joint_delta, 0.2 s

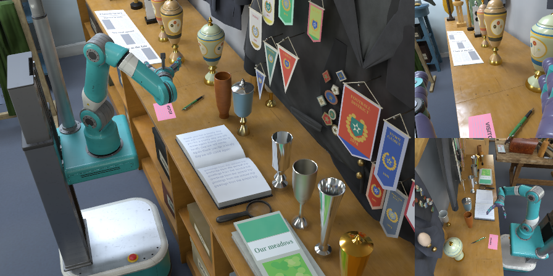R joints 39 7 119 15 141 -95, 337 34 1063, 19 98 -7, 98 -19 -1, 106, tips 0 -63 122, 10 62 123, -10 62 123. Torso joints 407. Camera 66 -1652 2079, 19 75 -63, 96 -28 -5

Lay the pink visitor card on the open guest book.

R500495495498507505500 T475
